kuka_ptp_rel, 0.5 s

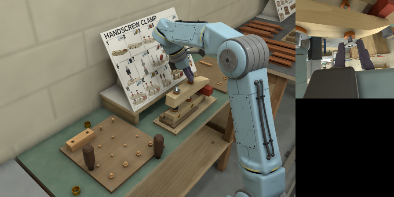R joints 27 22 9 83 -66 120 -86, 454 -224 165, -44 -25 -86, 49 -87 0, 25. Torso joints 300. Base. Camera 16 533 665, 53 -63 -57, -76 -65 0

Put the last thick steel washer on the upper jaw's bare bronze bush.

PTP_REL {A1 0.37, A2 0.46, A3 0.42, A4 2.32, A5 1.97, A6 -3.70, A7 3.28}
GRIP(0.0)
